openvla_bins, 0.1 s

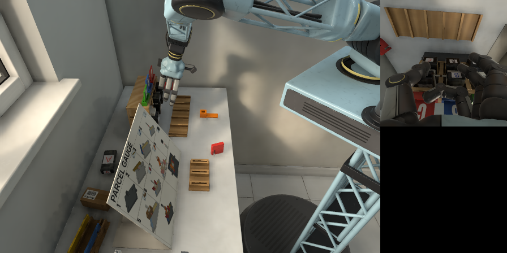R -105 -161 1184, -24 72 66, -4 67 -74, 65, tips 0 -44 176, 30 67 179, 0 44 178, -30 -25 119. Base. Camera 840, 0 -74 -67

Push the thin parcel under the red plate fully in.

129 123 133 128 128 128 110 128 128 128 128 128 128 128 128 128 128 128 128 128 128 128
